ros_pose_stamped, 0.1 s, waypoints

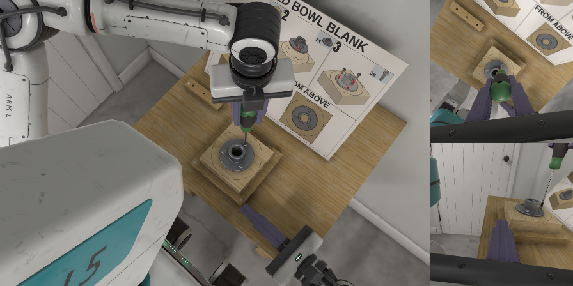R 307 -53 851, 9 98 -17, 100 -9 0, 0. L 427 52 1024, 0 0 -100, 71 -70 0, 31. Base. Camera 196 -101 1641, 23 25 -94, 65 -76 -5
right_pose: {position: {x: 0.3067, y: -0.0527, z: 0.8513}, orientation: {x: -0.565, y: -0.517, z: -0.474, w: 0.433}}
right_gripper: {position: 0.0000}
left_pose: {position: {x: 0.4269, y: 0.0517, z: 1.0237}, orientation: {x: 0.923, y: 0.384, z: -0.001, w: 0.002}}
left_gripper: {position: 0.0312}
base: {forward: 0.0000, left: 0.0000, turn_left: 0.000}

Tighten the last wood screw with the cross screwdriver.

right_pose: {position: {x: 0.3071, y: -0.0528, z: 0.8512}, orientation: {x: -0.564, y: -0.515, z: -0.477, w: 0.435}}
left_pose: {position: {x: 0.4263, y: 0.0523, z: 1.0198}, orientation: {x: 0.923, y: 0.384, z: 0.000, w: -0.001}}
left_gripper: {position: 0.0000}
